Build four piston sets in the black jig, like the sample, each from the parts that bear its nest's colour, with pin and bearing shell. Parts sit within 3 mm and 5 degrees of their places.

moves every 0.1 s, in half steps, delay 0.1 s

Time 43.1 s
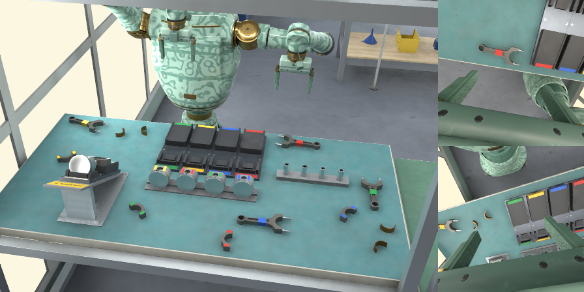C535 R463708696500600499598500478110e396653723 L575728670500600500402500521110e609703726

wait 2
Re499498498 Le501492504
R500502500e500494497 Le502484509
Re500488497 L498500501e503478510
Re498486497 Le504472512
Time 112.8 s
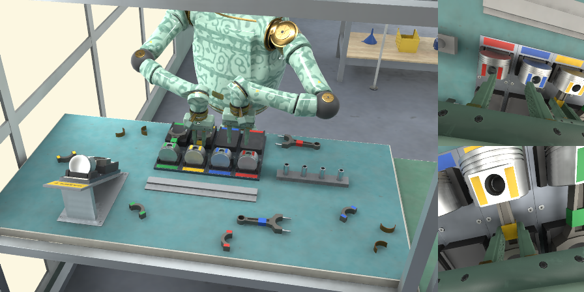C535 R484779652499600500401499517021e430711697 L522759626500600500401500516050e592709612

L528498493
L554498488
L578500482
L595500479
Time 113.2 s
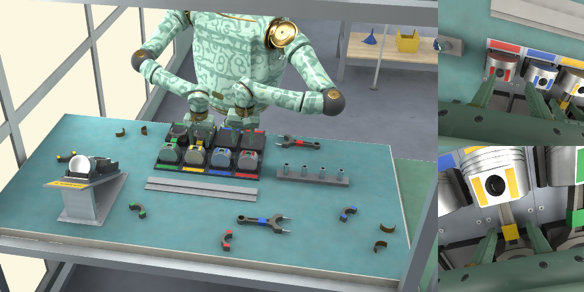C535 R484779652499600500401499517050e430711697 L528759624500600500401500516050e600706614

R500496500 L602500478
R500486500 L605502476
R498474501 L605504476
R487458505 L607508474
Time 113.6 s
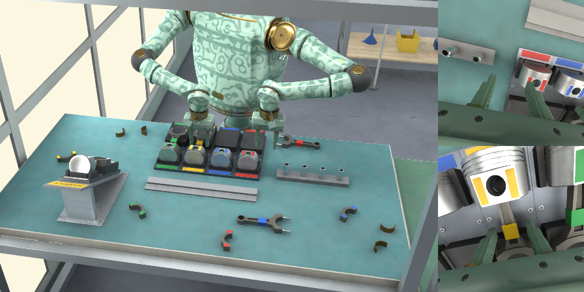C535 R484778652499600500401499517050e430710696 L550759619500600500401500516050e620686623

R473450511502502499500 L606510473
R445454518502506499500 L604510474
R419460526500510500500 L604512474
R403466533500510500500 L604516474e510456535
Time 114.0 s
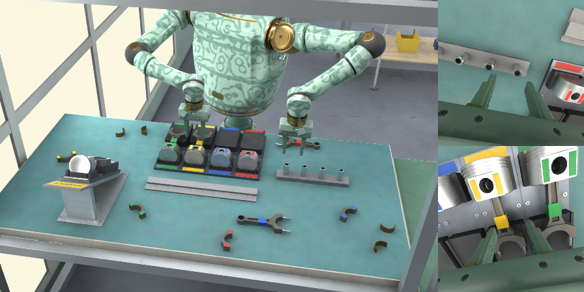C535 R478768654499600500402499519050e422703699 L574761613500600500401500516050e627662634

R399472536502510499500 L604518474e509472531
R398476535502512499500 L604520474499498498500
R402480534503512500500 L601520477
R413486528501508502500 L590518478
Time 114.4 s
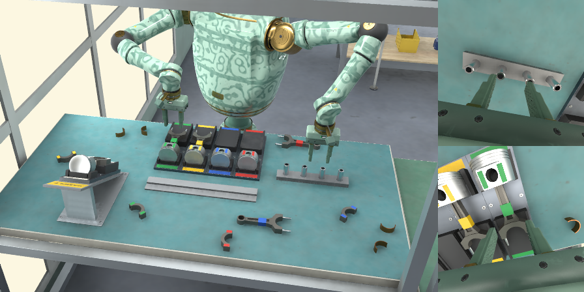C535 R456762661500600499404501527050e407698714 L597765607501600500401501516050e629655641

R427490524500506500500 L572516482
R451494518500506500500 L549512487
R470498511 L529506492
R485500504 L513502497
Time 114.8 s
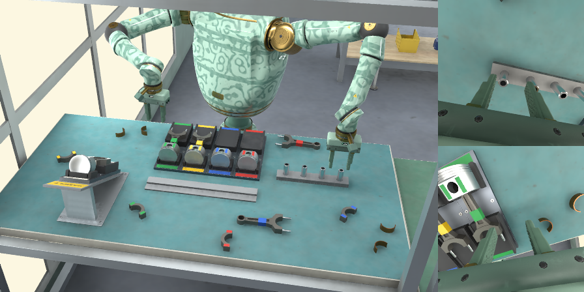C535 R441759667500600499405501533050e400695726 L613769604501600500401501516050e630655642

L504500499
hold
hold
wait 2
L501502504500500500492
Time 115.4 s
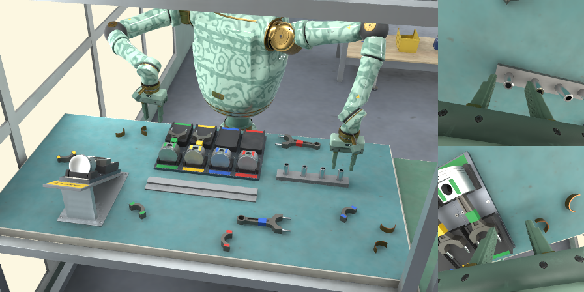C535 R439759667500600500406500533050e400695727 L615769603501600500401501516050e630655642

L503508510
L504514518
L504520522
L505524519
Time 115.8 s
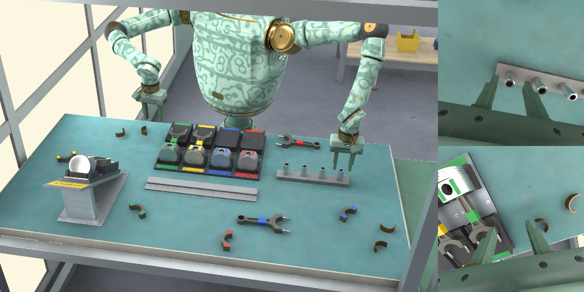C535 R439759667500600500406500533050e400695727 L615772606501600500401501516042e630655642

L503524510
L502518503
L501512502
hold
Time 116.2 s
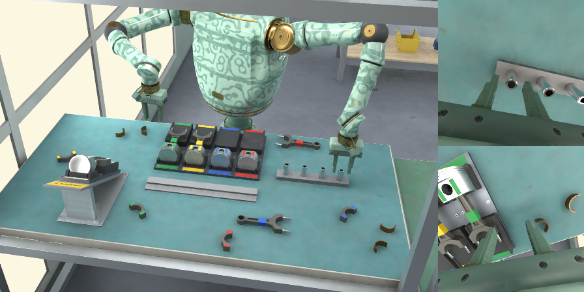C535 R439759667500600500406500533050e400695727 L616776608501600500401501516042e630658640

R500498503
hold
hold
L500500500500500500460
R500500500 L500500500500500500460
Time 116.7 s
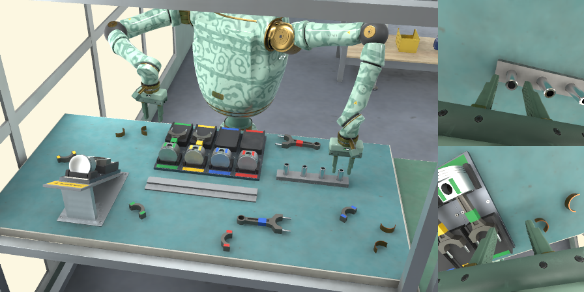C535 R439759667500600500406500533050e400695727 L616777608501600500401501516042e630658640

L500500500500500500460
L500498500500500500481
hold
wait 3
L501488502
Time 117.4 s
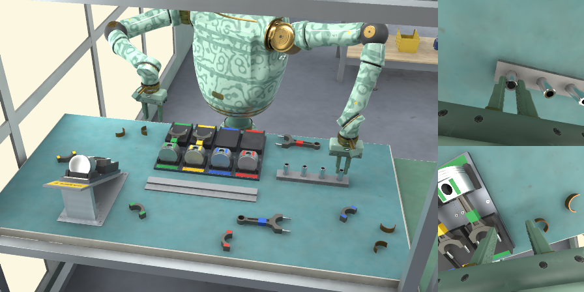C535 R439759667500600500406500533050e400695727 L616777608501600500401501516019e630658640

L498472501
L488450501e504468525
L476434501500502500500e502460532
L453428501
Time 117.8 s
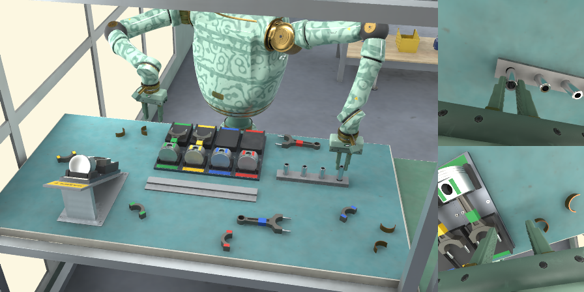C535 R439759667500600500406500533050e400695727 L615771608501600500401501516019e630654643

L429434500
L410452499
L399470501
L394480502e490522465
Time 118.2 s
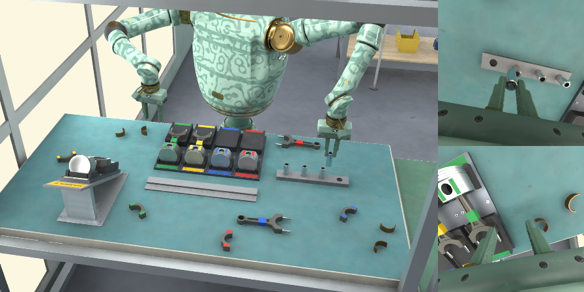C535 R439759667500600500406500533050e400695727 L601757607502600499401502516019e628647645

L393482503e491536459
L395482506500500500500e490548455
L395482506e490562452
L393484510e490584449
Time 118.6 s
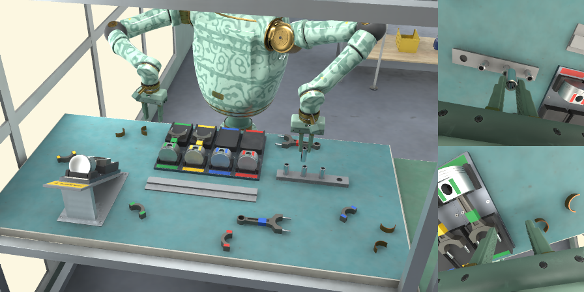C535 R439759667500600500406500533050e400695727 L577753608502600500401502516019e626654636

L393486513501502502500
L394486514
L397488517500500500500
L398494519
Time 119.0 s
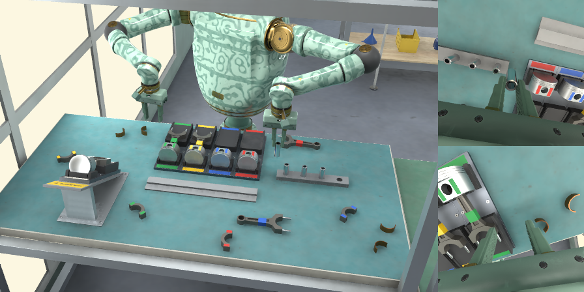C535 R439759667500600500406500533050e400695727 L554750610501600500401501517019e622679625

L395498522
L394498527
L395500532
L398504535498500501500
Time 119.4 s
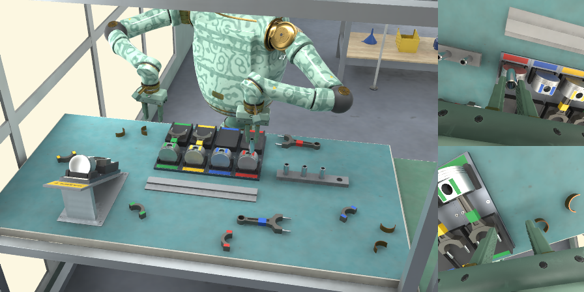C535 R439759667500600500406500533050e400695727 L531749615502600500401502516019e601708615

L400504538
L401504539
L401506542e392502486
L402508544e396492490
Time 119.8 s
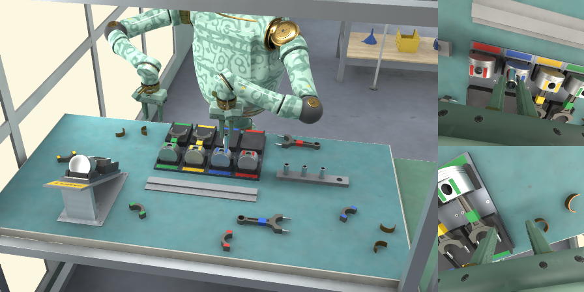C535 R439759667500600500406500533050e400695727 L508751623502600499401502516019e576713609

L408508542
L422510536
L440514527
L465520517
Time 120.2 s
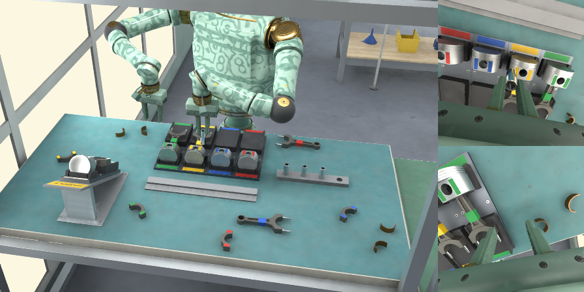C535 R439759667500600500406500533050e400695727 L488752632502600499401502517019e554712609

L485520507
L497512502
hold
hold
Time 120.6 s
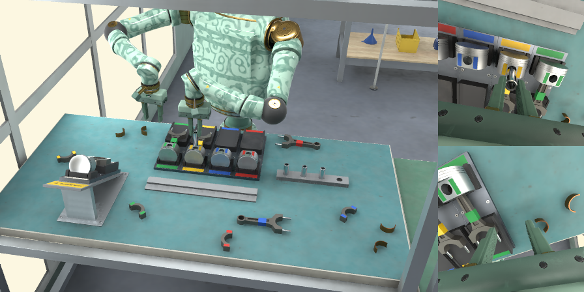C535 R439759667500600500406500533050e400695727 L483756634501600499401502516019e549715611

hold
L500500500
L500504500
L500506500
L500508500500498500500
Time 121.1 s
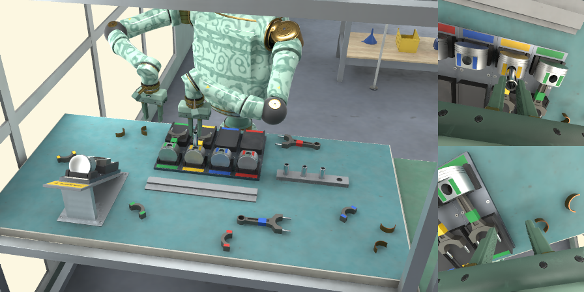C535 R439759667500600500406500533050e400695727 L483757634501600500401501516019e549715611

L500508500
L500510500
L500510500
L500508500
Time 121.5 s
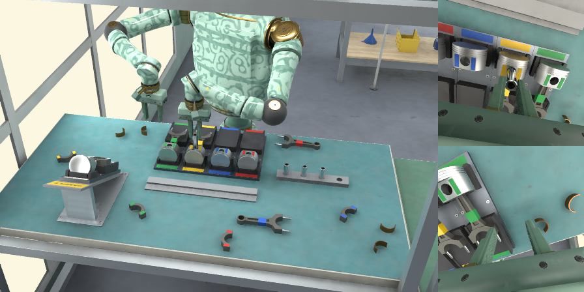C535 R439759667500600500406500533050e400695727 L483759634501600500401501516019e550716612

L500508500e499512508
L500510500
L501510502
L501510502
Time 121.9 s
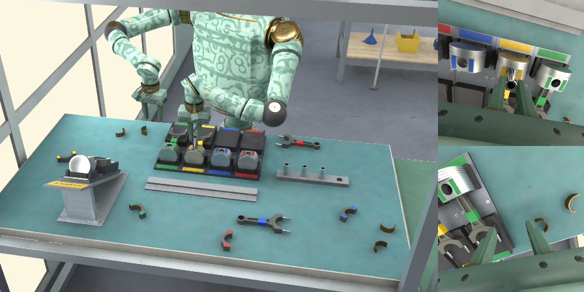C535 R439759667500600500406500533050e400694727 L482761634502600500401502516019e550719614

L501510502
L500510500
L500508500
L500508500
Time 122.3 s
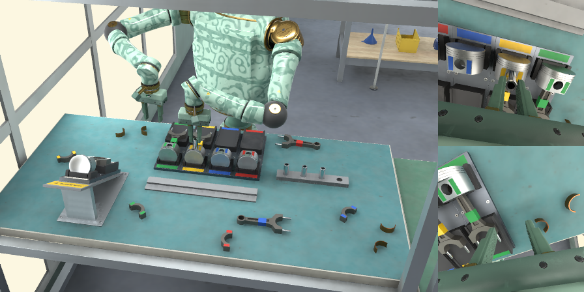C535 R439759667500600500406500533050e400695727 L483764634502600500401502516019e550720615

L500510500
L501510502
L501510502
L500508500
